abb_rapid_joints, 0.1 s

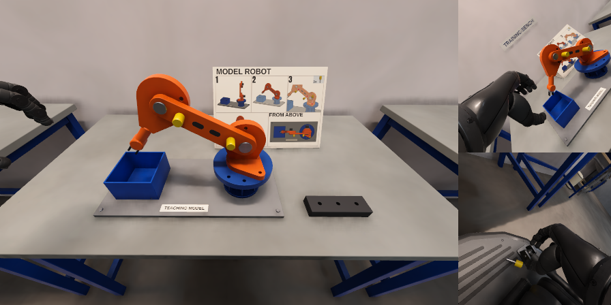R joints 5 17 -82 85 -24 -99 150, 111 -121 363, -2 -1 -100, 45 -89 0, 35, tips 15 22 125, 24 71 125, 7 72 125, -10 40 66, -21 39 59. L joints 18 86 47 128 103 -74 19, 389 305 1086, 39 -18 -90, -82 39 -43, 60, tips 15 -9 124, 21 -84 125, 5 -84 125, -12 -85 121, -27 -87 109. Torso joints 147. Base. Head 0 29. Camera 193 2 1230, 75 0 -66, 0 -100 0
T_ROB_R: MoveAbsJ [4.6,17.5,-81.9,84.8,-24.0,-98.9,150.0], vmax, fine, tool0;
T_ROB_R: g_MoveTo 34.7;
T_ROB_R: Set_thumb [14.8,22.1,124.6];
T_ROB_R: Set_index [23.7,71.4,125.2];
T_ROB_R: Set_middle [6.7,72.1,124.9];
T_ROB_R: Set_ring [-9.7,40.4,66.1];
T_ROB_R: Set_little [-21.4,39.4,59.4];
T_ROB_L: MoveAbsJ [18.3,86.3,47.3,128.1,102.7,-73.6,19.3], vmax, fine, tool0;
T_ROB_L: g_MoveTo 60.1;
T_ROB_L: Set_thumb [15.3,-8.9,123.8];
T_ROB_L: Set_index [20.7,-83.8,125.1];
T_ROB_L: Set_middle [4.5,-84.3,124.8];
T_ROB_L: Set_ring [-12.4,-84.8,121.3];
T_ROB_L: Set_little [-27.3,-87.1,109.5];
Set_torso [147.4];
Set_base [0.0,0.0,0.0];
Set_head [-0.1,28.7];

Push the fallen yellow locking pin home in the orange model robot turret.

T_ROB_R: MoveAbsJ [4.9,15.5,-82.0,80.2,-23.2,-96.9,148.7], vmax, fine, tool0;
T_ROB_R: g_MoveTo 27.4;
T_ROB_R: Set_thumb [15.9,29.1,123.6];
T_ROB_R: Set_index [23.7,69.8,125.2];
T_ROB_R: Set_middle [6.7,70.6,124.9];
T_ROB_R: Set_ring [-9.7,40.5,65.9];
T_ROB_R: Set_little [-21.3,39.5,59.5];
T_ROB_L: g_MoveTo 60.0;
T_ROB_L: Set_thumb [15.4,-9.0,123.9];
T_ROB_L: Set_index [20.6,-84.0,125.1];
T_ROB_L: Set_middle [4.5,-84.1,124.7];
T_ROB_L: Set_ring [-12.4,-85.0,121.3];
T_ROB_L: Set_little [-27.0,-86.4,109.4];
Set_base [0.1,0.0,0.0];
